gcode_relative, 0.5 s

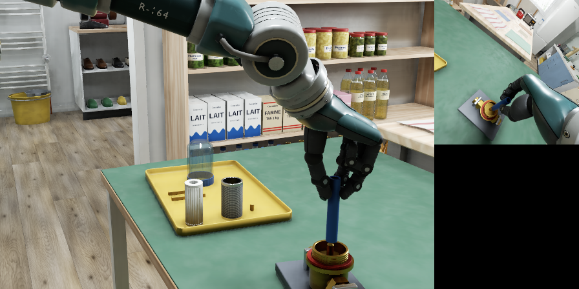R 376 -656 164, 4 4 -100, 97 -25 3, 7, tips 15 35 124, 23 57 126, 6 57 124, -10 43 56, -22 42 51. Base. Camera -122 -1050 411, 59 75 -29, 79 -62 0

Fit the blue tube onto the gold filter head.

G91 G1 X-0.1 Y1.2 Z-0.4 A0.7 B-0.3 C0.0 S0.0
M100 (index) 0.4 -0.9 -0.6
